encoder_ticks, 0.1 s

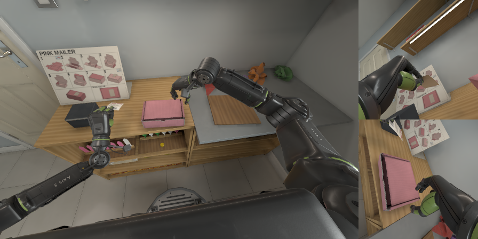R joints 68 36 -62 104 58 -72 14, 530 -80 141, 12 -6 -99, 71 71 4, 47, tips 15 16 124, 23 77 125, 6 78 126, -10 40 66, -21 39 60. L joints 19 58 -56 115 -79 -60 121, 512 245 141, 97 -3 -25, -25 1 -97, 0, tips 15 -39 124, 17 -49 125, 6 -45 63, -10 -42 57, -22 -41 51. Torso joints 360. Base. Head -8 52. Camera 96 -10 541, 61 -9 -79, -14 -99 0
2821,2454,1345,3233,2712,1230,2212,47,15,16,124,23,77,125,6,78,126,-10,40,66,-21,39,60,2262,2705,1408,3360,1148,1362,3425,0,15,-39,124,17,-49,125,6,-45,63,-10,-42,57,-22,-41,51,360,0,0,2048,1956,2639

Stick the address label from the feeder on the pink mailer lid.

2866,2427,1346,3109,2842,1187,2072,47,15,16,124,23,77,125,6,78,126,-10,40,66,-21,39,60,2285,2619,1385,3363,1165,1364,3330,0,16,-49,120,19,-41,122,6,-45,63,-11,-42,57,-22,-42,50,361,0,0,2048,1956,2638
